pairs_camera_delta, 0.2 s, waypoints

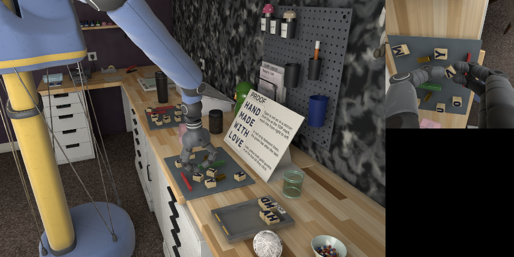R 29 156 1188, 13 90 43, -94 25 -24, 16, tips 0 -21 159, 15 17 160, -15 17 160. Base. Camera 1460, -4 -91 -41

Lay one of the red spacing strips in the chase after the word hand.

position x=-44 y=+0 z=+30 rotation rx=-0.8 ry=-1.3 rz=+2.8 grip=-3 thumb thumb_x=+0 thumb_y=+2 thumb_z=-1 index index_x=+0 index_y=+0 index_z=+0 middle middle_x=+0 middle_y=-1 middle_z=+0 | base forward=+0 left=+0 turn_left=+0.0
